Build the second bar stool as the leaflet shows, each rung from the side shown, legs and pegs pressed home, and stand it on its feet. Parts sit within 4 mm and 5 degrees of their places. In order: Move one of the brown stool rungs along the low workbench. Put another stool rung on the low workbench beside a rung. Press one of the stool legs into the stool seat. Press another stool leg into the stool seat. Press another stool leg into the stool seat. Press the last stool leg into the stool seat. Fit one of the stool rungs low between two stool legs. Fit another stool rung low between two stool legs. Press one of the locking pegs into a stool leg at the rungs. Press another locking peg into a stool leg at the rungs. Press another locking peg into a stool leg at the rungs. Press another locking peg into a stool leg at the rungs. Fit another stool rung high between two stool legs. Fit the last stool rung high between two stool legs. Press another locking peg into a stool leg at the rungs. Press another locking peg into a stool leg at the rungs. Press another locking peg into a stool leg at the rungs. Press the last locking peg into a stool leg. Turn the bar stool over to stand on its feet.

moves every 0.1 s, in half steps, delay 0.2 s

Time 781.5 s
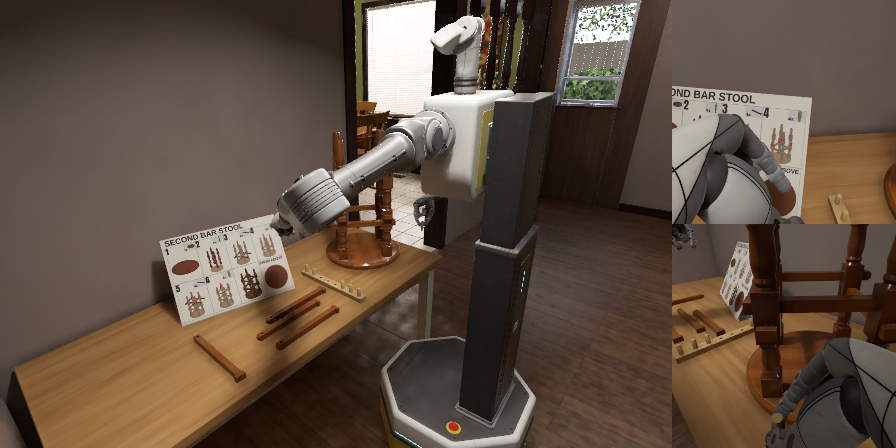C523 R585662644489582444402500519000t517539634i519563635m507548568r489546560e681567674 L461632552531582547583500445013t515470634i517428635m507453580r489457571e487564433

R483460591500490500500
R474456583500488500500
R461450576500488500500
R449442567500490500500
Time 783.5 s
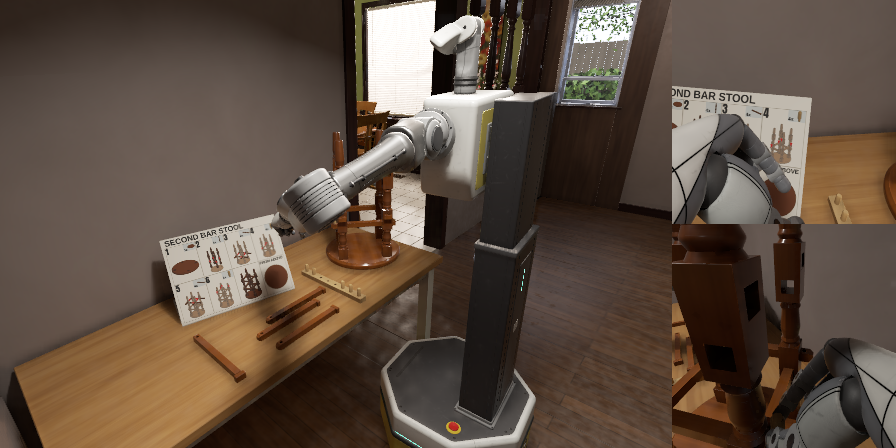C523 R543635683501582442400498496000t517540633i519563635m507548568r489546560e642559693 L461632552531582547583500445013t515470634i517428635m507453580r489457571e488564433

R498504494t508525489
R497506493t508525489
R497506493t508525489
Rt509525489
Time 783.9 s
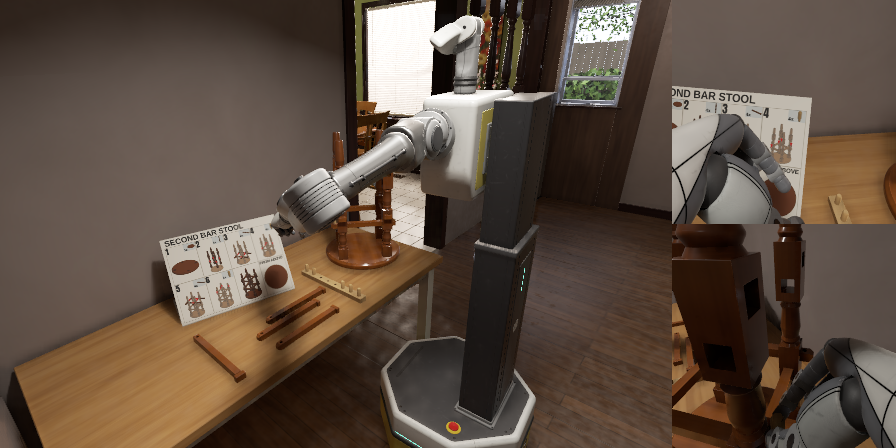C523 R542636683501582442400498496000t517540633i519563635m507548568r489546560e641560693 L461632552531582547583500445013t515470634i517428635m507453580r489457571e488564433

R500502497t509525489
Rt509525489
R502504499t509525489
R502506499t509525489
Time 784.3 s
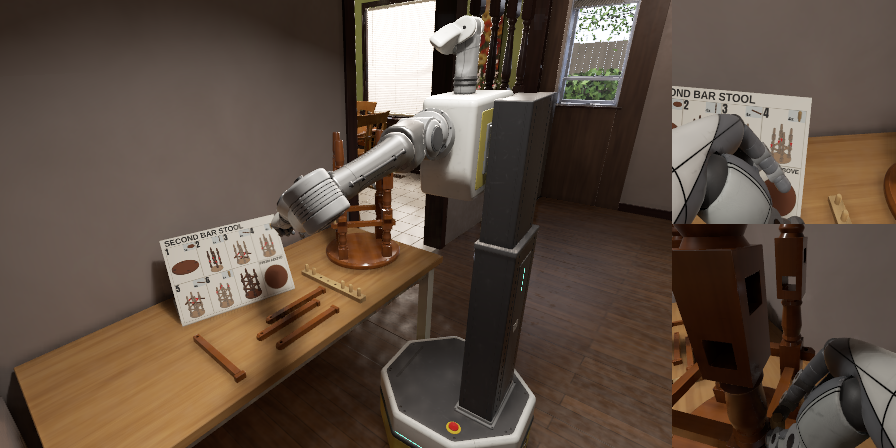C523 R542637682501582442400498496000t517540633i519563635m507548568r489546560e641561693 L461632552531582547583500445013t515470634i517428635m507453580r489457571e488564433

R502508499t509525489
R502506499t509525489
R504506499t509525489
R504510499t509525489
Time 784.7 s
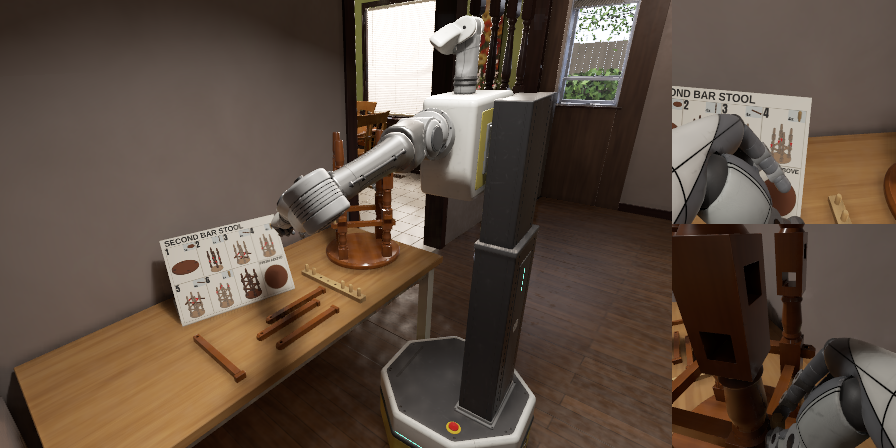C523 R542638682501581442400498496000t517540633i519563635m507548568r489546560e640562693 L461632552531582547583500445013t515470634i517428635m507453580r489457571e488564433

R500498500t509525489
R500498500t509525489
Rt510525489
Rt510525489
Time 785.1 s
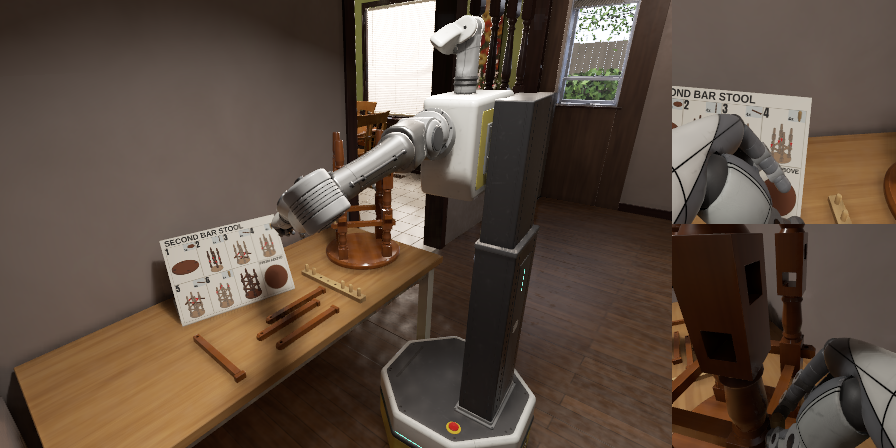C523 R542638682501581442400498496000t517540633i519563635m507548568r489546560e640562693 L461633552532582547583500445013t515470634i517428635m507453580r489457571e488564433

Rt510525489
Rt510525489
Rt510525489
R504498499t510525489
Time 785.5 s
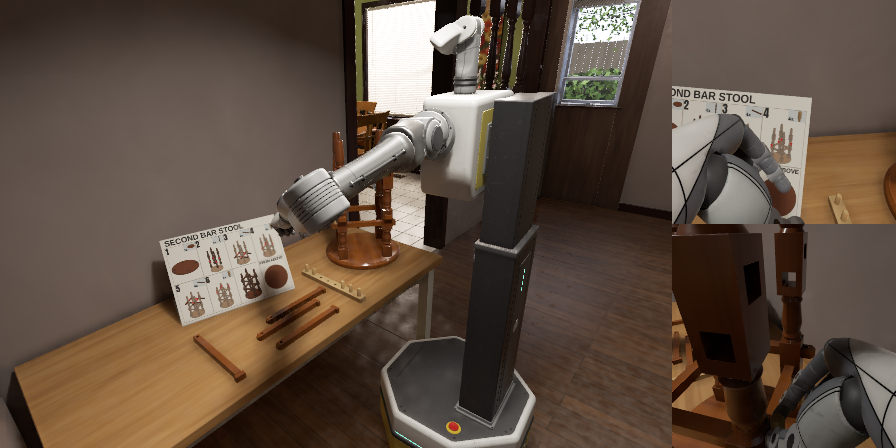C523 R542638682501581442400498496000t517540633i519563635m507548568r489546560e640562693 L461632552531582547583500445013t515470634i517428635m507453580r489457571e488564433

R507496499t510525489
Rt511525489
Rt511525489
R502500499t511525489
R503502497t511525489
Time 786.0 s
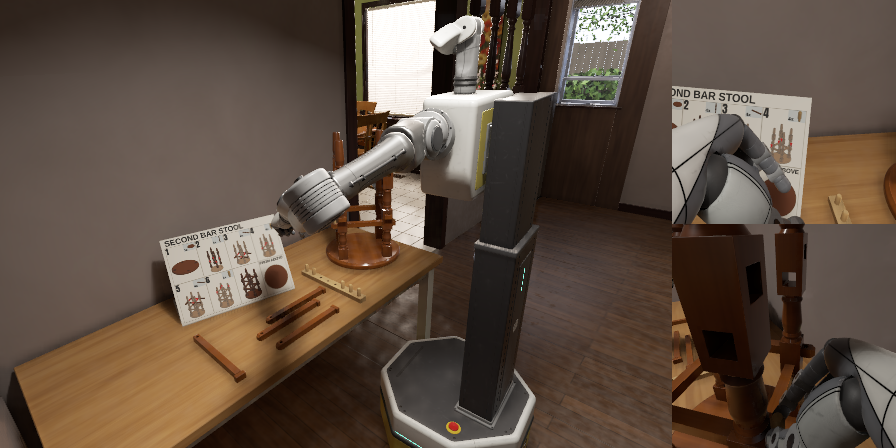C523 R543638682501582442400498496000t517540633i519563635m507548568r489546560e641561693 L461632552531582547583500445013t515470634i517428635m507453580r489457571e488564433

R503504497t511525489
R502504499t511525489
R502504499t511525489
R503504500t511525489
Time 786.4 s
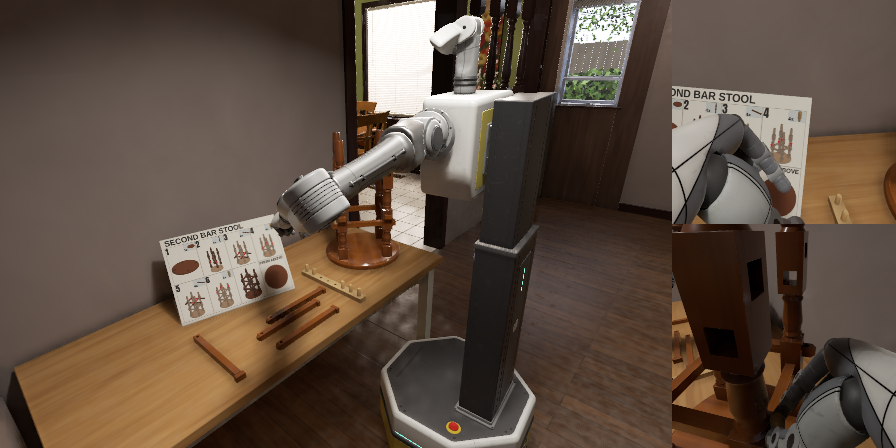C523 R543639682501582442400498496000t517540633i519563635m507548568r489546560e641562693 L461632552531582547583500445013t515470634i517428635m507453580r489457571e488564433

Rt512525489
Rt512525489
Rt512525489
Rt512525489
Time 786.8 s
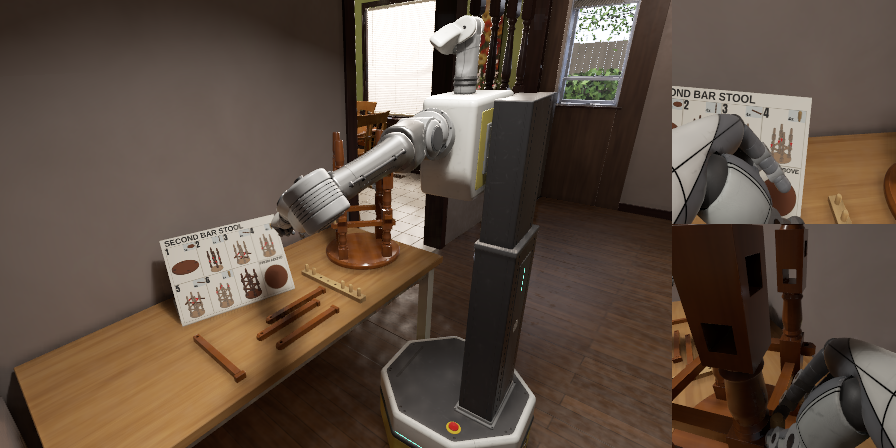C523 R543639682500582442400498496000t517540633i519563635m507548568r489546560e641562693 L461632552531582547583500445013t515470634i517428635m507453580r489457571e488564433

Rt512525489
R502504499t512525489
R502506499t512525489
R502506499t512525489
R503506500t513525489
Rt513525489
R503506497t513525489
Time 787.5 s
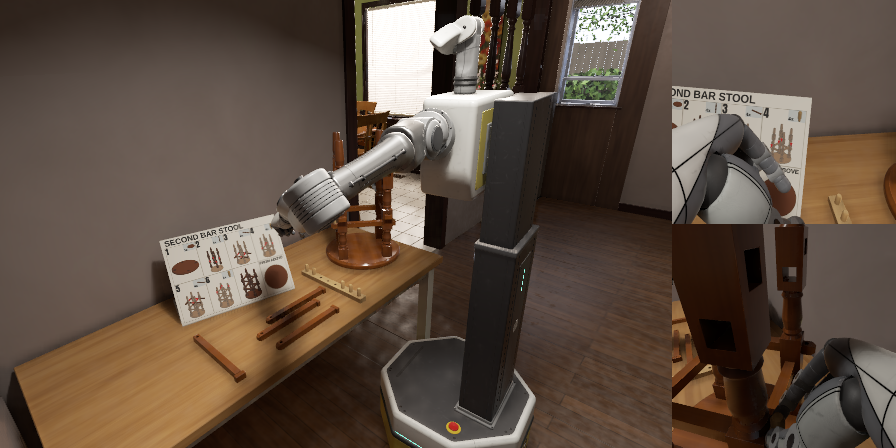C523 R543640682500581442400498496000t517540633i519563635m507548568r489546560e641563693 L461632552531582547583500445013t515470634i517428635m507453580r489457571e488564433

R503506497t513525489
R503508500t513525489
Rt513525489
R503508497t513525489
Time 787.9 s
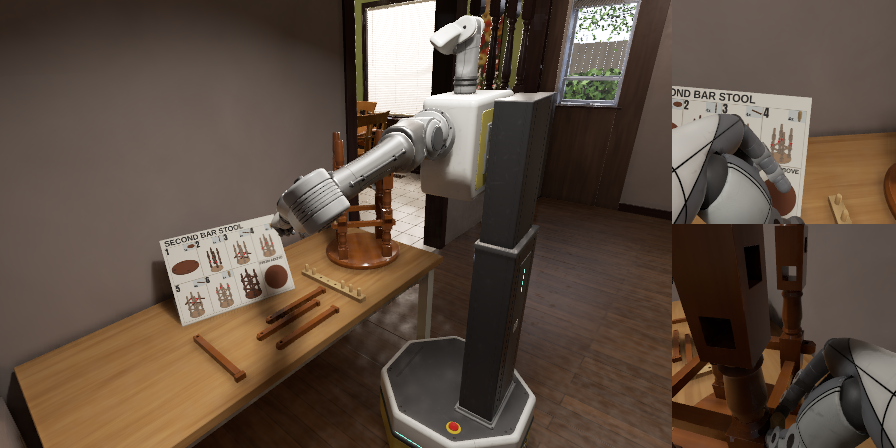C523 R543641682500581442400498496000t517540633i520563635m507548568r489546560e641563693 L461632552531582547583500445013t515470634i517428635m507453580r489457571e488564433

R503508497t513525489
Rt513525489
R503510497t513525489
Rt513524489
Rt513524489
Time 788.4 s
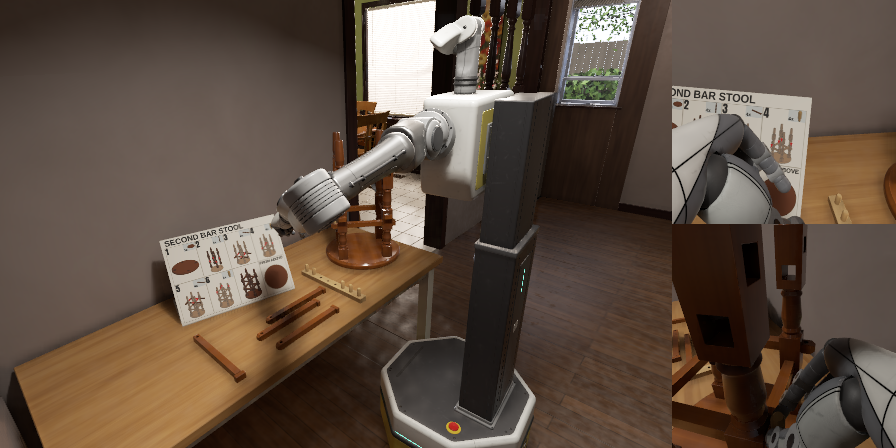C523 R543641682500581442400498497000t517540633i520563635m507548568r489546560e640563693 L461632552531582547583500445013t515470634i517428635m507453580r489457571e488564433

Rt513524489
Rt513524489
R503510497t513524489
Rt513524489
Rt513524490
Rt513524490
Rt513524490
Rt513524490
Rt513525489i503474488
Rt513525489
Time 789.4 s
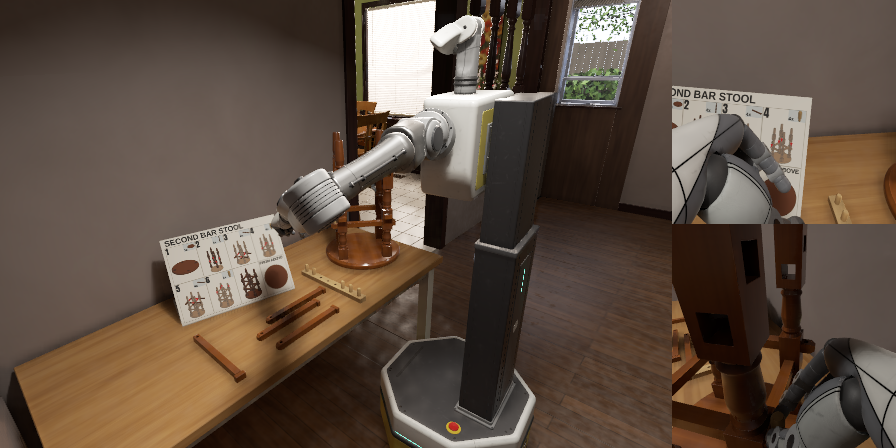C523 R542641682500581442400498497000t517540633i520563635m507548568r489546560e640564693 L461632552531582547583500445013t515470634i517428635m507453580r489457571e488564433

R504510499t513526489
Rt513526489i505475489
Rt513526489
R504510499t513525489
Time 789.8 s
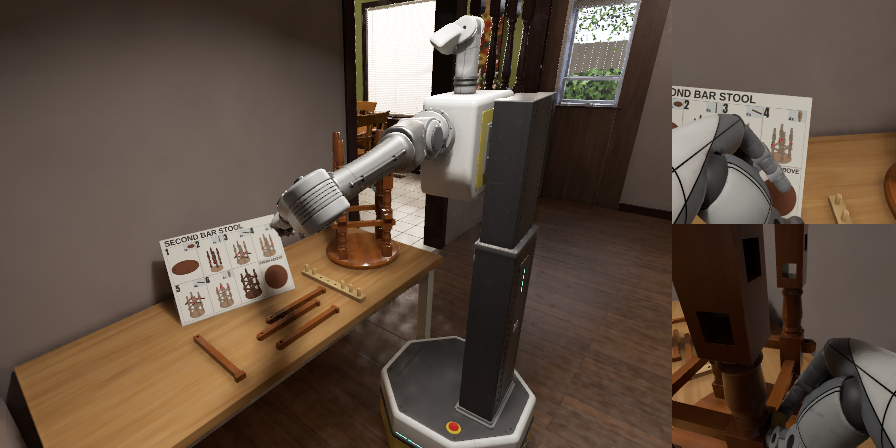C523 R542642682500581442400498496000t517540633i517564635m507548568r489546560e640564693 L460633552531582547583500445013t515470634i517428635m507453580r489457571e488564433

Rt513525489
Rt513525489
Rt513525489
R506512501t513525489
Rt513525489
R504510499t513525489
Rt513524489
Rt513525489
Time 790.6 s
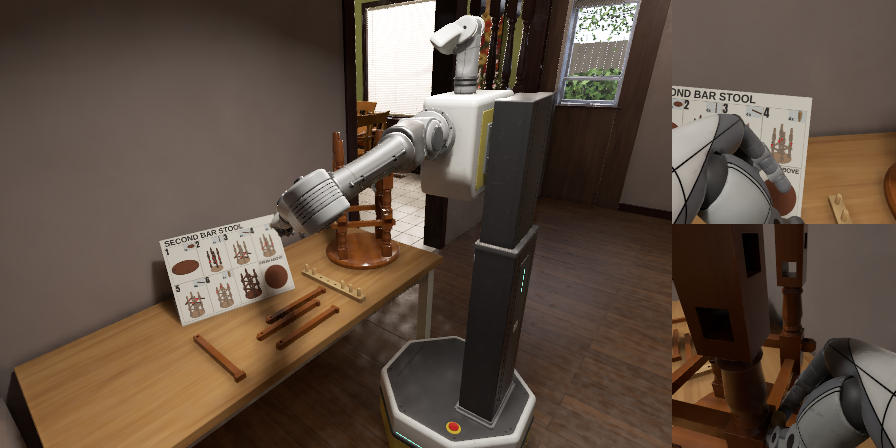C523 R542642682500581442400498496000t517541633i517564635m507548568r489546560e640564693 L461632552531582547583500445013t515470634i517428635m507453580r489457571e488564433

Rt512525489
Rt512524490
Rt512524490
Rt512524490
R506506501t512524489
R506502501t512524489
R504500499t512524489
R504496499t512524490
R503494500t512524489i505474488
R503494500t512524490
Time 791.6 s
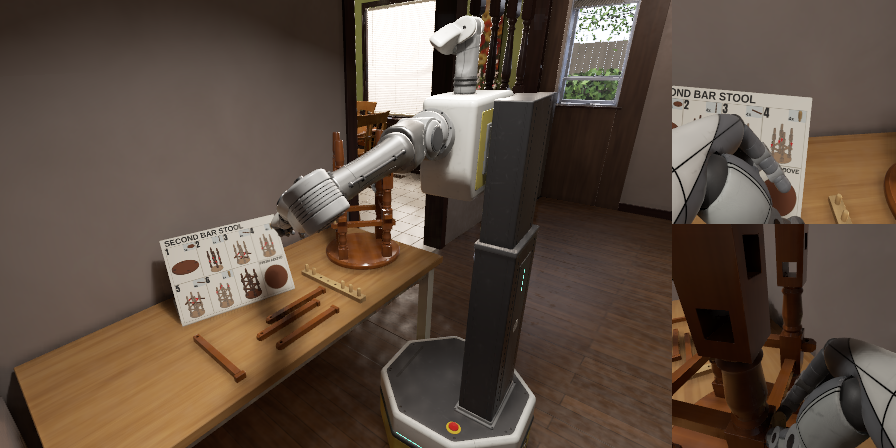C523 R542642682501581442400498496000t517541633i517564635m507548568r489546560e640564693 L460633552531582547583500445013t515470634i517428635m507453580r489457571e488564433

R503498500t512524490i505473488
Rt512524490
Rt512524490
Rt512524489i505473487
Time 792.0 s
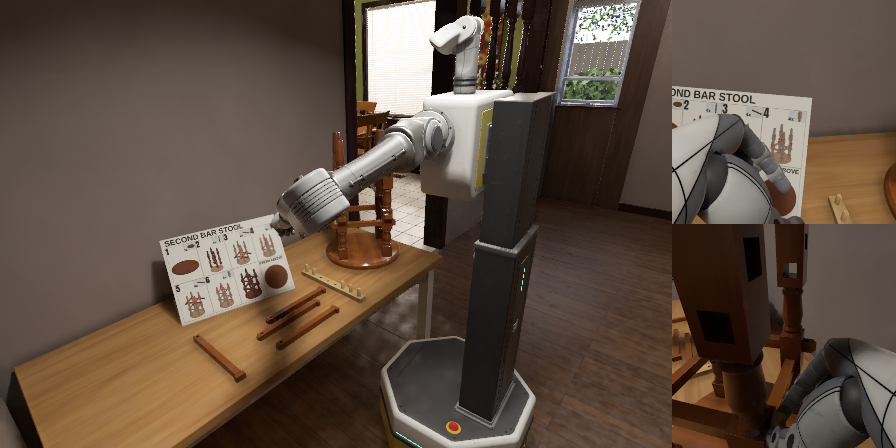C523 R543642682501582442400498496000t517541633i518564635m507548568r489546560e640564693 L461632552531582547583500445013t515470634i517428635m507453580r489457571e488564433

Rt512524489
Rt512524490
Rt506512496i502486495
Rt500501500i501500500
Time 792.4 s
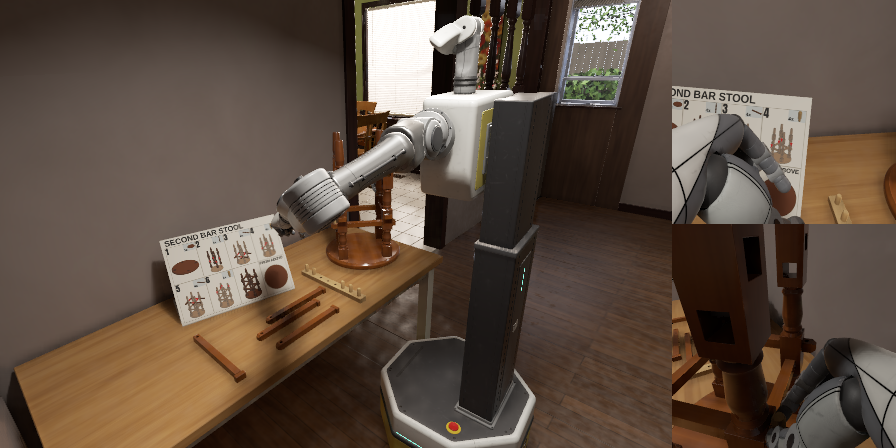C523 R543642682501582442400498496001t517540634i517566635m507548568r489546560e640564693 L461632552531582547583500445013t515470634i517428635m507453580r489457571e488564433

Rt500499500i500501500
hold
Rt500499500i500500499
hold
Rt499495500i500504500m500500501r500500501
Rt499492500i499506500m500500502r500498505
Ri499506500m500499508r500499506
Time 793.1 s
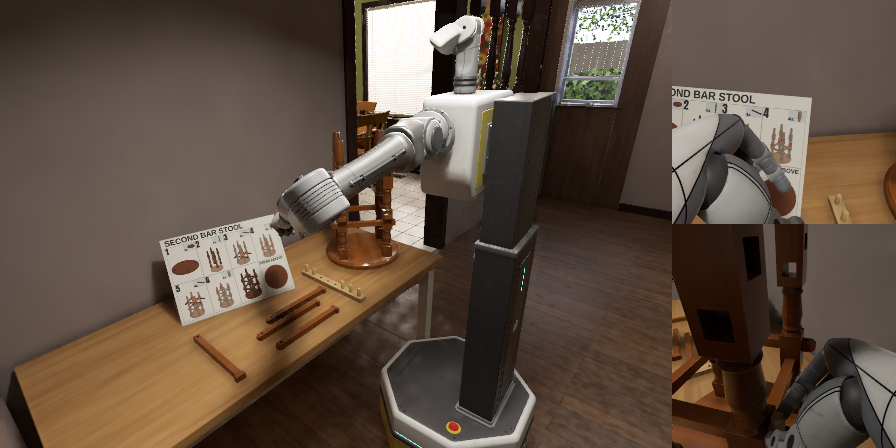C523 R543642682501582442400498496004t517538634i517568635m507548568r489546560e641563693 L461632552531582547583500445013t515470634i517428635m507453580r489457571e488564433

Ri499502500m500500506r500499506
Rt500498501i500499501m500500503r500499506
Rm499498504r500499505
R501498502m499498505
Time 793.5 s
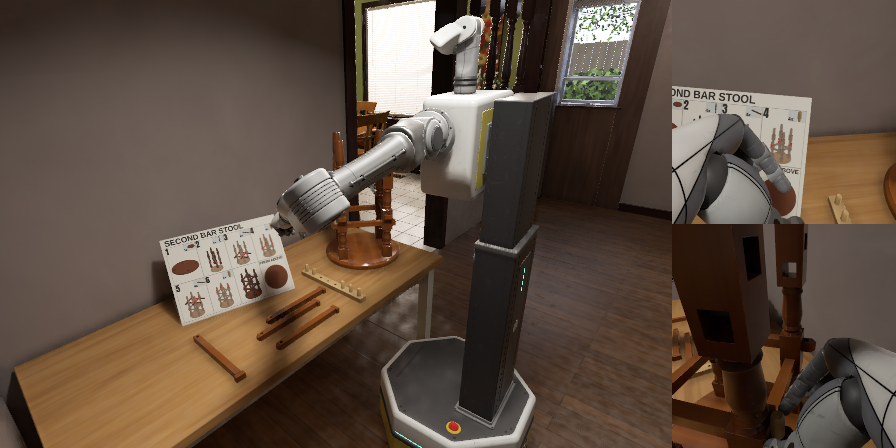C523 R543642682501582442400498496014t515531634i516573635m507548574r489544568e640563693 L461632552531582547583500445013t515470634i517428635m507453580r489457571e488564433

R502496506
R502490512
R499484521m500501501
R507476528m500501501
